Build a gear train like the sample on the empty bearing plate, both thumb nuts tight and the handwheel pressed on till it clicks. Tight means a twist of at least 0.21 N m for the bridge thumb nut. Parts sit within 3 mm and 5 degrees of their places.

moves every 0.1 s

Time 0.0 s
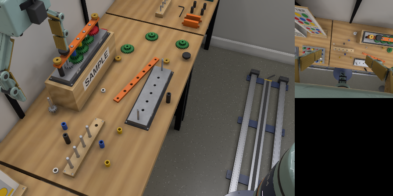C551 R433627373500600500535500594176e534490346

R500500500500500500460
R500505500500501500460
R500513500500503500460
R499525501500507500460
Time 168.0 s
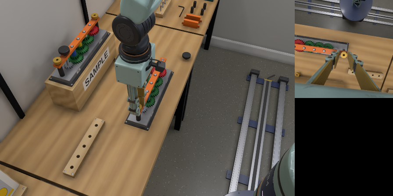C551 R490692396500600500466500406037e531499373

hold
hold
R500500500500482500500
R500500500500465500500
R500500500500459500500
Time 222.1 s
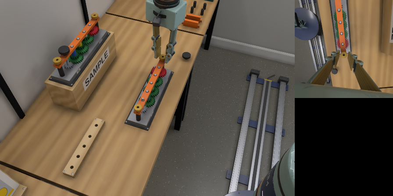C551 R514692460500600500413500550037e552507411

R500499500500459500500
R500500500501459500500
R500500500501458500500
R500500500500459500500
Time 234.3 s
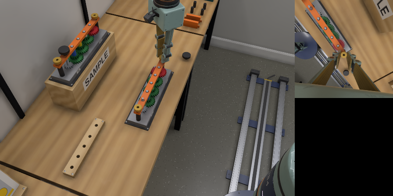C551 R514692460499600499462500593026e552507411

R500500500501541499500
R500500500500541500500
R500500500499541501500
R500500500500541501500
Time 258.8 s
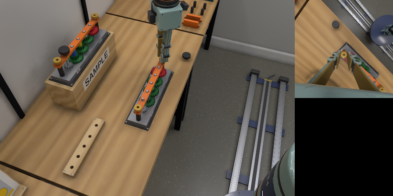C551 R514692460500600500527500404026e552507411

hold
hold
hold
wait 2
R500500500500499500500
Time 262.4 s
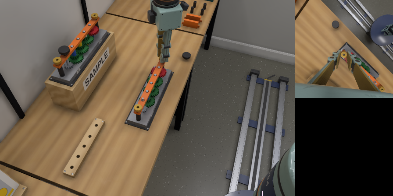C551 R514692460500600500526500403029e552507411

hold
hold
hold
R500492500
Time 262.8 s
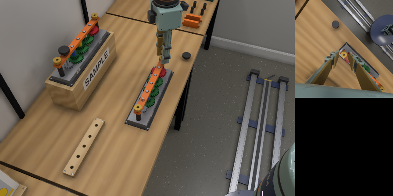C551 R514692460500600500526500403042e552507411

R501485501
R504482503500499500500
R508487507500497500514
R517496514500493500500
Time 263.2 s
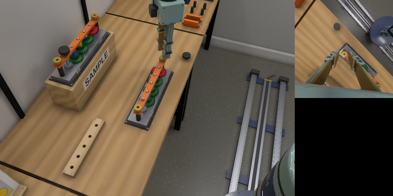C551 R516685461500600500528500404042e556503408

R525506521500489500500
R531516527499487500500
R534522529500486500500
R535525529501486499500
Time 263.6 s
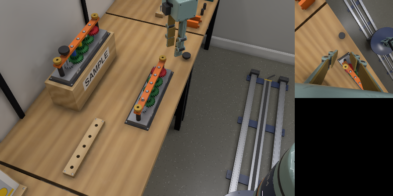C551 R528691472499600499545499411056e562507418

R533526526501486499500
R528525523501488499500
R523522519501491499500
R515517513502494500500
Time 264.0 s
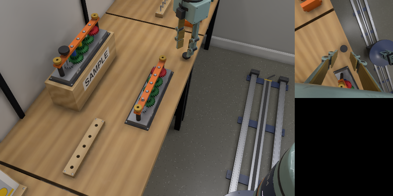C551 R540701482500600498561499420056e567515430

R509512508502496500500
R504506503
hold
hold
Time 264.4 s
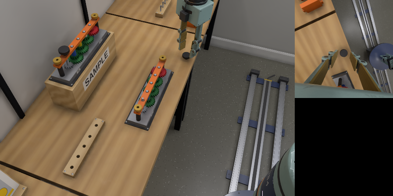C551 R543705484499600499563500423056e568517433

hold
R500507500
R500514500500500499500
R500517500
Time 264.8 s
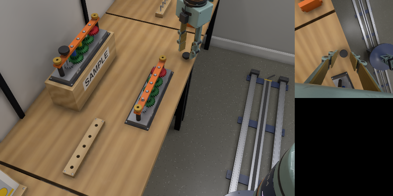C551 R543708484500600500563500423056e567519434

R500513500
R500506500
hold
hold
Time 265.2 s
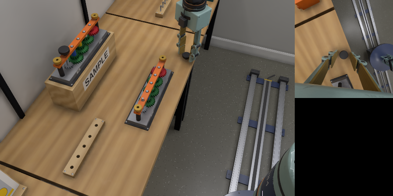C551 R543711484500600499563499423056e566521436

R500500500501500500460
R500500500500500500460
R500500500500500500460
hold
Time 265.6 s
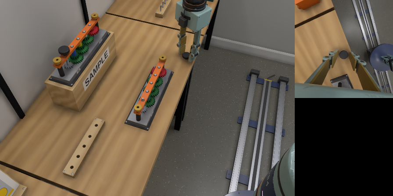C551 R543711484500600500563500423045e566521436

R500500500500500500460
R500500500500500500490
R500500500500500500490
R500500499500500500490
hold
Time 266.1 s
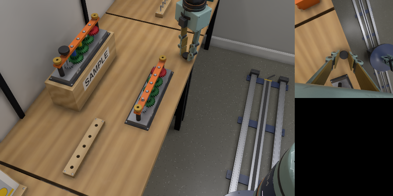C551 R543711484500600500563500423036e566521436

R500500500
hold
hold
hold
R499491499
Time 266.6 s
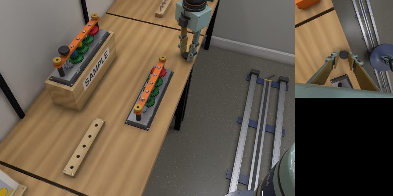C551 R543711484500600500563500423036e566521436

R498482497
R493471489500498500500
R487466480500495500500
R481465469499494499500
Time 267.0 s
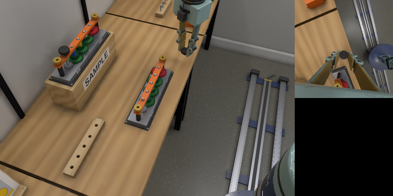C551 R539698478500600501567501426036e566513427

R477468464499493500500
R474474460498492500500
R473476458498492500500
R472479457498492500500
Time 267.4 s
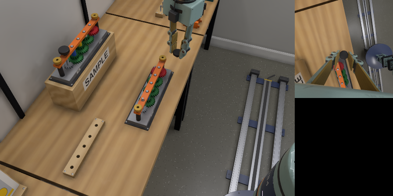C551 R528687460500600502575501434036e562502411

R472481456498491500500
R472484456498491500500
R471486455498491500500
R471488455497491501500
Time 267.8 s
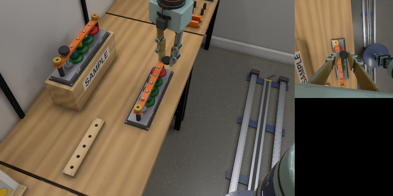C551 R516680441501600502583501444036e557495396

R471489454497491501500
R471492454498491501500
R470495454498491501500
R470500454498491500500
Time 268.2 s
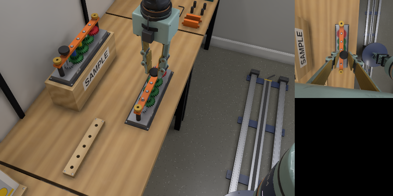C551 R503676422501600502590500455036e551491383

R472506455497491500500
R476514462498493501500
R483521473498495502500
R490522485
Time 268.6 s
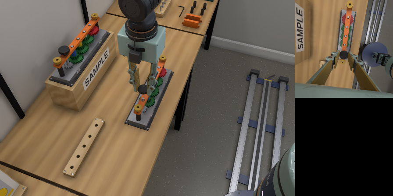C551 R494683407501600502593500464036e541493376

R496518495498499501500
R500510499
R500503500
hold
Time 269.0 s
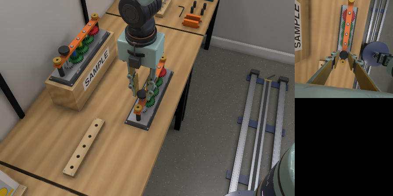C551 R494686407500600500593500464036e538496378

hold
R500504500
R501507500
R500509500
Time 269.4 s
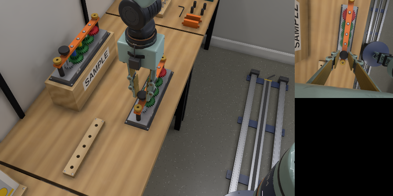C551 R494688407500600500593500464036e537497378

R500508500
R500508500
R500507500
R500505499
